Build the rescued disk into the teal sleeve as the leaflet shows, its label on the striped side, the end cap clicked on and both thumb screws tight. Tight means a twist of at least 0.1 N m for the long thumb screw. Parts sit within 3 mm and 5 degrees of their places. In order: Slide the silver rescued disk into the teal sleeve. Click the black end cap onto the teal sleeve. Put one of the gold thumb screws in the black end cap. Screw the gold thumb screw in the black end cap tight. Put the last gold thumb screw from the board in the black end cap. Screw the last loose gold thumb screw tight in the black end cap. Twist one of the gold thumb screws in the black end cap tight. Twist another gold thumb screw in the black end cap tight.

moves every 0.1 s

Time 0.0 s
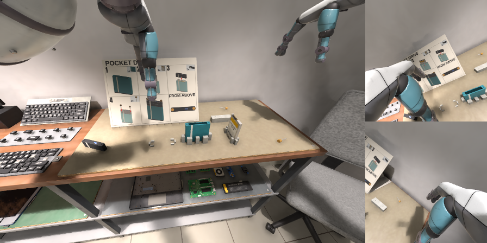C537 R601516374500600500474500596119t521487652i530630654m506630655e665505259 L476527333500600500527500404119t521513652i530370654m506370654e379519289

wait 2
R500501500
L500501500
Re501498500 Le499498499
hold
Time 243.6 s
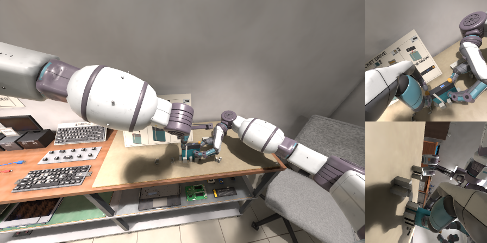C537 R517627355408537490511500401010t521542653i528571654m505572654e631596302 L498609353502600499521498402006t522460653i524423654m508446592e400505304

L501499499501463502500
L500501499500473502500
L500500500500484502500
hold
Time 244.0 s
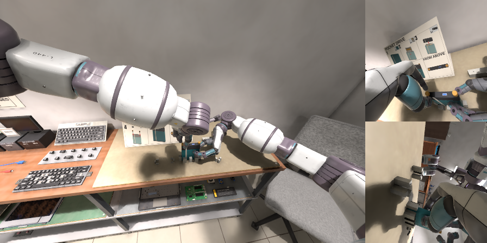C537 R517628355408537490511500401010t520542653i528571654m505572654e631597303 L498609354501600500557499418010t521463653i523421655m508446593e411507309

L500501499500498501500t500497500i500502500
Lt500495500i500504500
Lt500495500
Lt500496500i501504500
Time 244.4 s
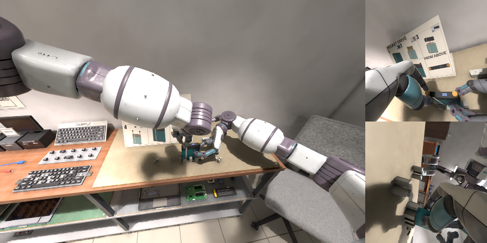C537 R517628355408537490511500401010t521542653i528571654m505572654e631597303 L498609353501600500559500419004t522459653i524424655m508446593e412507310

Lt500496500i501504500
Lt500496500i501504500
Lt499500500i500501500
Lt500496499i500504499m500500499
Lt501492497i501508497m500501496
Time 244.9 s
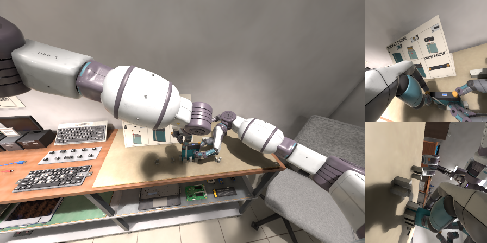C537 R517628355408537490511500401010t520542653i528571654m505572654e631597303 L498609353500600500559500419000t522456653i524427655m508446592e412507310

Lt501490497i501510497
Lm501500496
Lt501490497i502510497m501500496
Lm500500496
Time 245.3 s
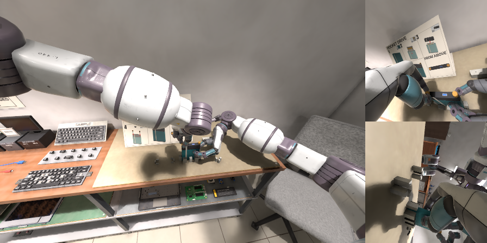C537 R517628355408537490511500401010t521542653i528571654m505572654e631597303 L498609353500600500559500419000t522456653i524427655m509446587e412507310

Lm500500496
hold
Lm500500496
hold
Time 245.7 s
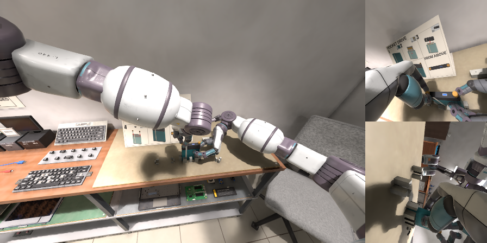C537 R517628355408537490511500401010t521542653i528571654m505572654e631597303 L498609353500600500559500419000t522455653i525427655m509446582e412507310

Lm500500497
Lm500499498
Lt501488496i502512496
L501500501t502482494i503518493m500499499
L501500501500502500500t502481494i503519493
L500500501500516500500
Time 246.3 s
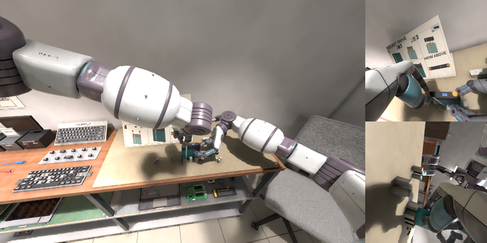C537 R518628355408537490511500401010t521542653i528571654m505572654e631597303 L498609354500600500558500419000t522455653i525428655m509445579e412507310

L499500501500531500500
L498500500500544500500e458494480
L498500501500551499500
L498500501500553499500e451497473
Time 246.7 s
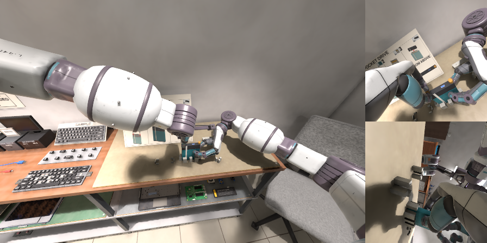C537 R518627355408537490511500401010t521542653i528571654m505572654e631597303 L498609354499600500517500401000t524455653i525428655m509445579e399505303

L498500501499552498500
L498500501499548498500t496482493
L497500502500542498500e484487484
L498500502500528498500
